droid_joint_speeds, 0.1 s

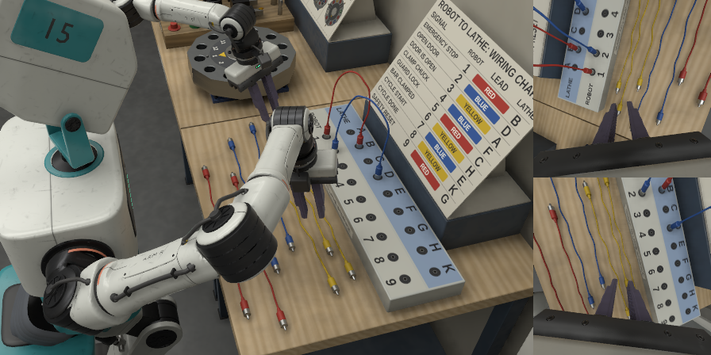R joints 130 22 -115 95 -64 72 -2, 497 -70 100, 23 7 -97, 89 -41 18, 24. L joints 128 53 -113 102 -76 80 -23, 506 265 99, 27 -6 -96, -90 -38 -22, 23. Torso joints 220. Base. Camera 184 -823 973, 20 69 -69, 96 -28 0

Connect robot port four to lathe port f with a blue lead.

[-0.07, -0.49, 0.01, -0.41, 0.18, 0.57, -0.31, 0.82, -0.01, -0.23, -0.08, -0.18, -0.04, 0.43, -0.45, 0.82, 0.000, 0.000, 0.000, 0.00]
